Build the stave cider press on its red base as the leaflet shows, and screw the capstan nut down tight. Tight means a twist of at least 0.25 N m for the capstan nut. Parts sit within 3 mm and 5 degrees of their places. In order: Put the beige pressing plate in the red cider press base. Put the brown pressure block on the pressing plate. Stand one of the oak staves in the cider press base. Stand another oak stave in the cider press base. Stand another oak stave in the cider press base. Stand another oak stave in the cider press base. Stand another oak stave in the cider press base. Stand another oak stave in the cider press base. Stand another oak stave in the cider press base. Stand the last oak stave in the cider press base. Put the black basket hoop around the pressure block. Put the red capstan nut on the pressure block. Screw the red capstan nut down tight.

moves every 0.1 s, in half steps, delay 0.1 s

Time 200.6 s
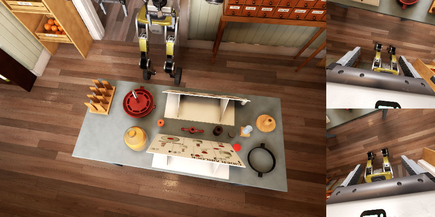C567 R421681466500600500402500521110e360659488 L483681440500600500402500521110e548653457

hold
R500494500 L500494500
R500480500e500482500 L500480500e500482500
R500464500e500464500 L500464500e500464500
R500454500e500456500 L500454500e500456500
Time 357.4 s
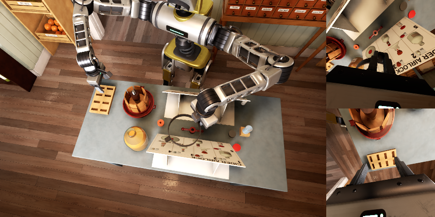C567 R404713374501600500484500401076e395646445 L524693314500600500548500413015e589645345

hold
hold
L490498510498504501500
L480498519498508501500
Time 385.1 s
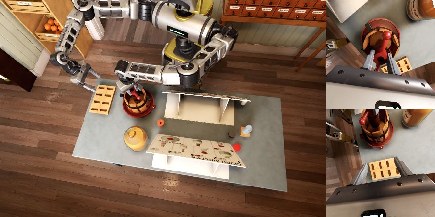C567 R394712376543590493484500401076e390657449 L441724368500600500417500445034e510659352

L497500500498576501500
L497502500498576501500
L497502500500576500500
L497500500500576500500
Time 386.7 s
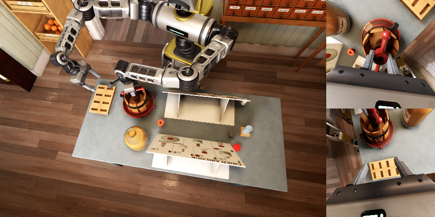C567 R394712376543590493484500401076e390657449 L441724368500600500480500598034e510665350

L500498500
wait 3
L500500500500500500514
L500500500500500500512
hold
hold
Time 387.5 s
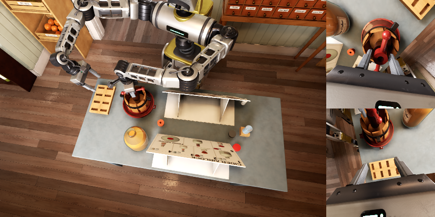C567 R394712376543590493484500401076e390657449 L441724368500600500480500598047e510665350

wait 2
L500494500
L499486498
L499474498
L500468500501498502494
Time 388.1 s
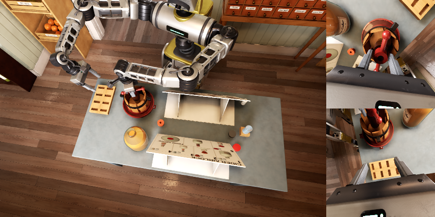C567 R394712376543590493484500401076e390657449 L441723368500600500480500598046e510664351

L502470509501488502500
L505474516500480500478
L509484524499474498500
L511494530500472500488
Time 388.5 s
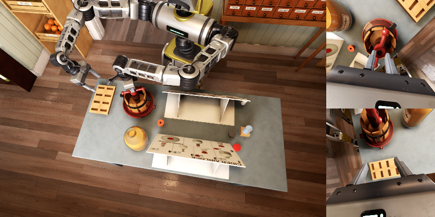C567 R394712376543590493484500401076e390657449 L441716370500600500472500596019e511661351

L511500530500476500500
L509500524500482500495
L507502518500488500500
L504502512500492500500
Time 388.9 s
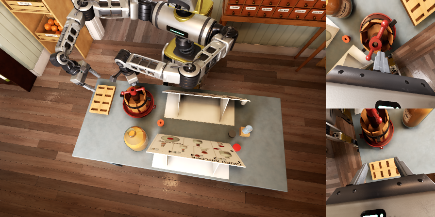C567 R394712376543590493484500401076e390657449 L443716376500600500455500589000e511659351

hold
L501500502502498499500
hold
hold
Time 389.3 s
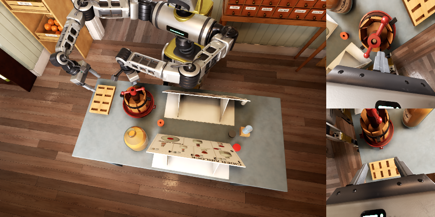C567 R394712376543590493484500401076e390657449 L444716377500600500451500587000e511659351

L500506500500498500500
L500512500500496500500
L500520500500492500500
L500524500500490500500
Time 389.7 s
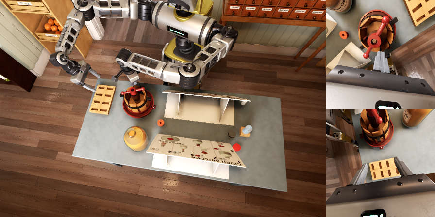C567 R394712376543590493484500401076e390657449 L444717377500600500450500586000e511660351

L500524500500492500500
L500522500498494501500
L500516500498494501500
L500510500500496500500
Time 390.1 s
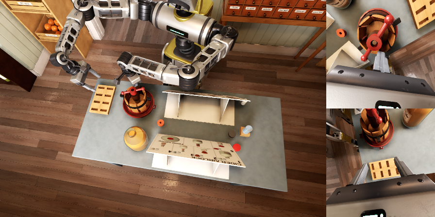C567 R394712376543590493484500401076e390657449 L444722377500600500444500583000e511662350

hold
hold
hold
L506500501500496500500
L512500498500490500500
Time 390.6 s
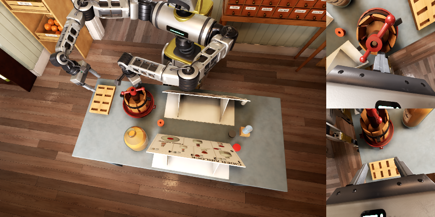C567 R394712376543590493484500401076e390657449 L444723377500600500443500582000e511663350

L516500492500486500500
L519500485500484500500
L520500481500482500500
L518500478500482500500
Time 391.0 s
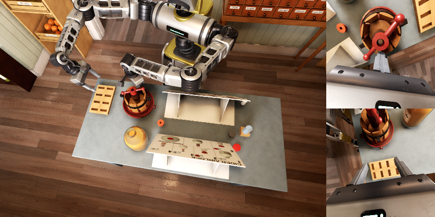C567 R394712376543590493484500401076e390657449 L447723376500600500435500576000e514662348

L514500476500482500500
L510500474500482500500
L506500472500482500500
L503502472500482500500
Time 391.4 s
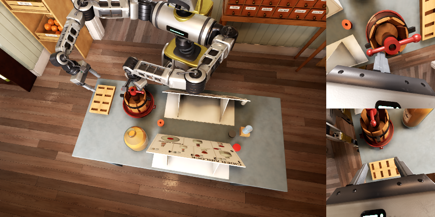C567 R394712376543590493484500401076e390657449 L450723371500600500425500567000e518662345

L499502473500482500500
L494502474500482500500
L490500475500482500500
L485500476500482500500
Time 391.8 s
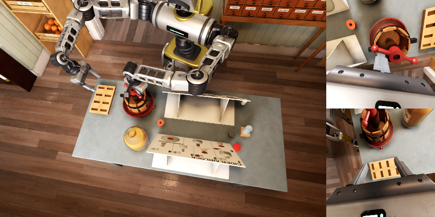C567 R394712376543590493484500401076e390657449 L450724365500600500417500556000e519662344

L482500478500482500500
L482502481500482500500
L477500485500482500500
L474500490500482500500
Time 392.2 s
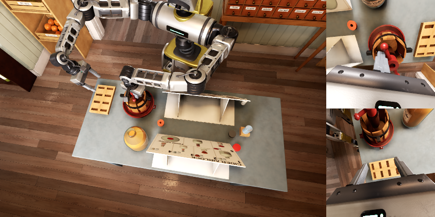C567 R394712376543590493484500401076e390657449 L447724360500600500410500544000e517663346

L474500493500482500500
L475500497498482501500
L474500500498482501500
L471500503500482500500
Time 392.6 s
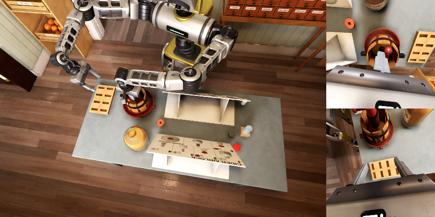C567 R394712376543590493484500401076e390657449 L441724359500600500405500531000e513664349

L471500506500482500500
L475500510500482500500
L479500515500482500500
L480500519500482500500
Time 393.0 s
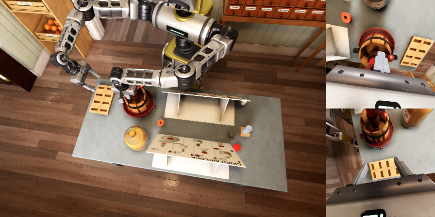C567 R394712376543590493484500401076e390657449 L435724360500600500401500517000e507664353

L481500521498482501500
L485502523498482501500
L489500524501482502500
L491500528501482502500
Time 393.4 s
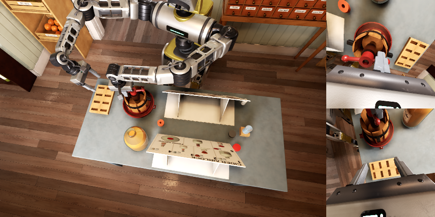C567 R394712376543590493484500401076e390657449 L432724364500600499400500503000e503665357

L496500529500482500500
L501502530500482500500
L507502528500482500500
L510500525500482500500
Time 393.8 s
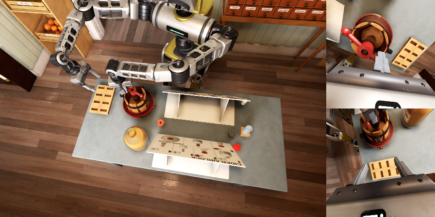C567 R394712376543590493484500401076e390657449 L431724370500600500401500489000e502664359

L513500523500482500500
L515500521500482500500
L519500518500482500500
L523500515502482499500
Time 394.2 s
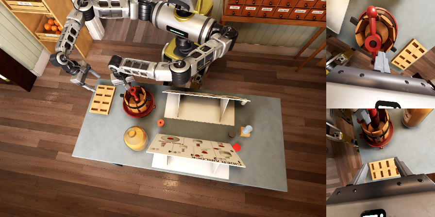C567 R394712376543590493484500401076e390657449 L434724375500600499403500475000e503663358

L524500514502482499500e514488489
L526500513500482500500e516486487
L526500507500482500500e519490485
L527500501500482500500e519490485
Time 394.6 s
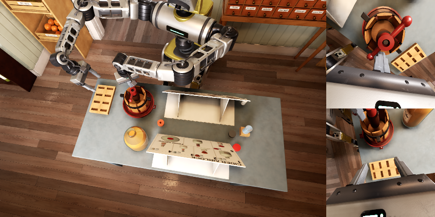C567 R394712376543590493484500401076e390657449 L439724378500600499407500462000e506661355

L526500497502482499500
L526500494502482499500
L527500489500482500500
L524500485500482500500
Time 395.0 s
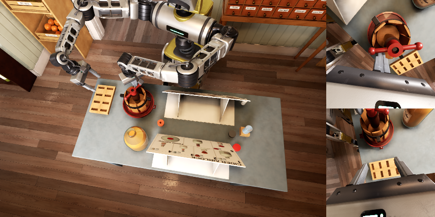C567 R394712376543590493484500401076e390657449 L444724378500600500414500450000e511659351

L520500486500486500500
L512500490500490500500
L506500495
hold
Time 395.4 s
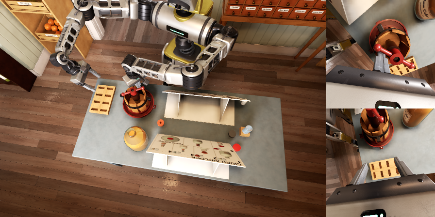C567 R394712376543590493484500401076e390657449 L448724375499600500419499441000e515658348

hold
L503500495499496498500
L506500488499490498500
L509500480500484500500
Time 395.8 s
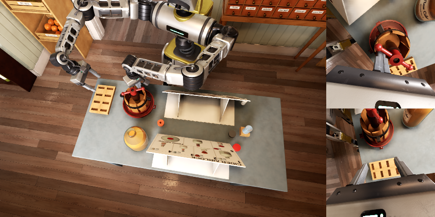C567 R394712376543590493484500401076e390657449 L449724375500600500420500439000e515658348

L511500476500480500500
L510500474500478500500
L504500473500478500500
L497500471500478500500
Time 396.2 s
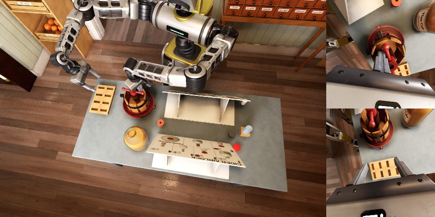C567 R394712376543590493484500401076e390657449 L451724370500600500430500429000e518658346

L494500471500478500500
L493500472500478500500
L489502473500478500500
L485502479500478500500
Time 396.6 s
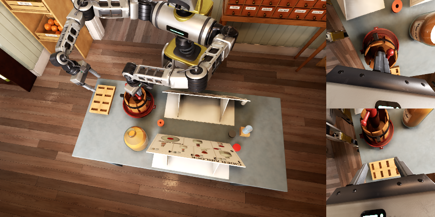C567 R394712376543590493484500401076e390657449 L450724364500600500443500418000e519658346

L482502481500478500500
L479500484500478500500
L476500486500478500500
L474500490498478501500
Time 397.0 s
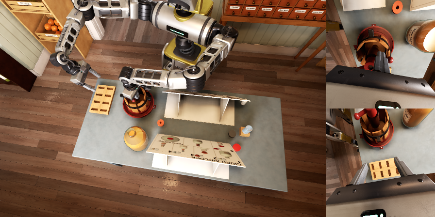C567 R394712376543590493484500401076e390657449 L446724360500600500457500409000e516659347

L472502494498478501500
L472502500500478500500
L471500503500478500500
L472500507498478501500
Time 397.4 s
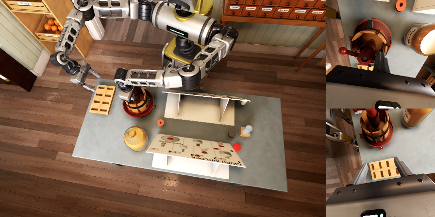C567 R394712376543590493484500401076e390657449 L440725358500600500473500404000e511660351

L473500511498478501500
L474500513500478500500
L479500515500478500500
L482500519500480500500
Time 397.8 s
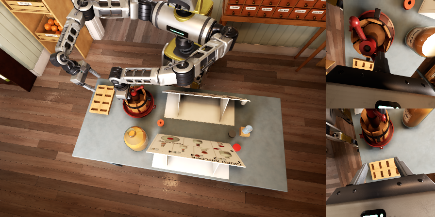C567 R394712376543590493484500401076e390657449 L435725360500600500490500400000e506661355

L485500523500480500500
L488500523500478500500
L492500525500478500500
L496498527500478500500
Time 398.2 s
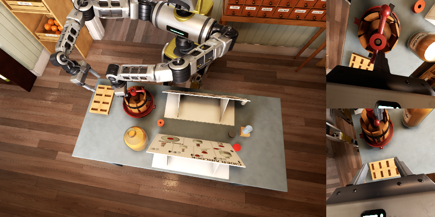C567 R394712376543590493484500401076e390657449 L431725365501600500507500400000e502662359

L500498528500478500500
L504500530500478500500
L507500528500478500500
L511500527501478502500
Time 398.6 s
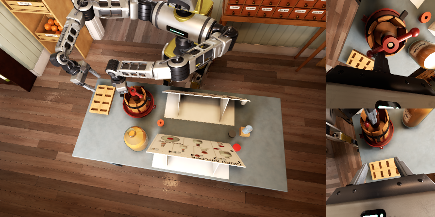C567 R394712376543590493484500401076e390657449 L431725371501600500524500403000e502660360

L515500524501478502500
L519500520500478500500
L521500516500478500500
L523500512500478500500
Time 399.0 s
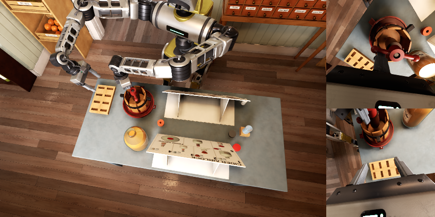C567 R394712376543590493484500401076e390657449 L434725376500600500540500408000e503658359

L524500511500478500500
L526500507500478500500
L528500503502480499500e517484489
L529500497500480497500
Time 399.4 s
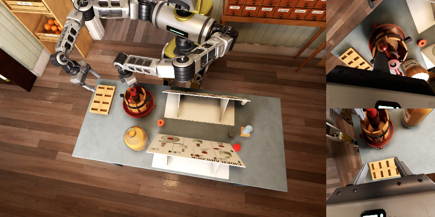C567 R394712376543590493484500401076e390657449 L439725378499600500555500416000e507655356

L526498494500478500500
L525498490500478500500
L526500487500478500500
L521500485500478500500
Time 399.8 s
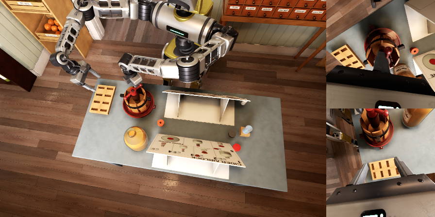C567 R394712376543590493484500401076e390657449 L445724377500600500567500426000e511652353

L519500482502478499500
L516502479500478497500
L514502473499478498500
L510500474500478500500
